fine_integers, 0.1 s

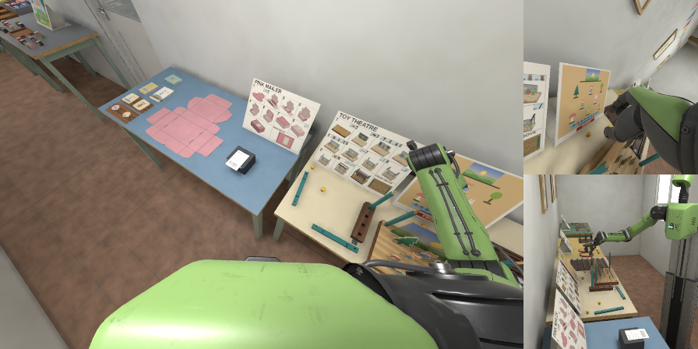R 404 -577 1105, -3 -23 -97, -7 -97 23, 38, tips 16 43 124, 21 93 126, 4 98 125, -9 33 67. Base. Camera 117 1 1648, 51 2 -86, 3 -100 0
40375,-57708,110497,29044,-1033,-379,3835,1571,4257,12352,2146,9343,12560,402,9840,12506,-926,3285,6724,0,0,0

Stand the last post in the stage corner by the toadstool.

40507,-57749,110178,28976,-542,-184,3820,1555,4256,12333,2150,9381,12542,408,9900,12547,-924,3292,6725,2,0,-4
